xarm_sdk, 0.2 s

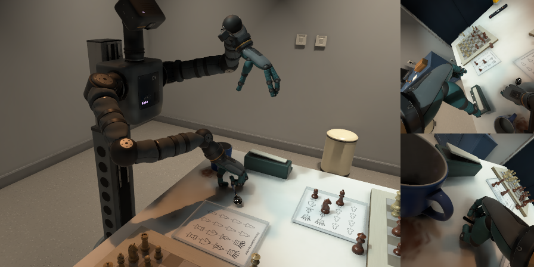R 480 -18 -4, 1 0 -100, 84 55 1, 11, tips 17 28 106, 18 66 108, 6 43 74, -10 40 66, -21 39 59. L 509 58 332, 0 0 -100, -100 0 0, 96, tips 15 12 123, 21 -106 124, 4 -106 125, -13 -107 122, -28 -104 102. Camera 816 -872 566, -45 81 -38, 87 49 2
right.set_servo_cartesian([480.0, -17.6, -4.1, 179.2, 0.3, 123.2])
right.set_gripper_position(101)
right.move_thumb(17.2, 28.0, 106.2)
right.move_index(17.7, 65.5, 107.6)
right.move_middle(6.4, 43.2, 74.2)
right.move_ring(-9.7, 40.4, 66.3)
right.move_little(-21.4, 39.1, 59.4)
left.set_servo_cartesian([509.0, 57.7, 331.9, 179.8, 0.1, -89.9])
left.set_gripper_position(850)
left.move_thumb(15.0, 12.0, 123.1)
left.move_index(21.1, -105.6, 124.2)
left.move_middle(3.9, -106.2, 125.3)
left.move_ring(-12.6, -106.9, 121.5)
left.move_little(-28.1, -104.4, 102.2)

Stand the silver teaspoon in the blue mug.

right.set_servo_cartesian([480.1, -17.4, -4.2, 179.2, 0.3, 123.2])
right.set_gripper_position(61)
right.move_thumb(17.2, 31.9, 106.2)
right.move_index(17.7, 61.5, 107.6)
right.move_middle(6.4, 43.2, 74.3)
right.move_ring(-9.8, 39.7, 65.7)
right.move_little(-21.0, 39.1, 58.9)
left.set_servo_cartesian([509.0, 57.7, 332.1, 179.9, 0.1, -90.0])
